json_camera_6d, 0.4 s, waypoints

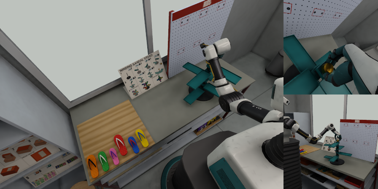R 498 -232 968, 11 60 79, 43 -75 50, 25, tips 14 26 124, 25 67 126, 6 66 125, -10 41 57, -21 41 51. Base. Camera 1025, -12 -60 -79
{"arm": {"position": [0.498, -0.232, 0.968], "rotation": [-0.895, -0.289, 0.340, 0.433, -0.747, 0.505], "gripper": 0.025, "thumb": [0.014, 0.026, 0.124], "index": [0.025, 0.067, 0.126], "middle": [0.006, 0.066, 0.125], "ring": [-0.010, 0.041, 0.057], "little": [-0.021, 0.041, 0.051]}, "base": [0.000, 0.000, 0.000]}

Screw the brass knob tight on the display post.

{"arm": {"position": [0.497, -0.232, 0.968], "rotation": [-0.260, -0.746, 0.613, 0.958, -0.279, 0.067], "gripper": 0.010, "thumb": [0.018, 0.042, 0.120], "index": [0.023, 0.056, 0.123], "middle": [0.006, 0.059, 0.122], "ring": [-0.011, 0.042, 0.057], "little": [-0.022, 0.042, 0.051]}, "base": [0.000, 0.000, 0.000]}
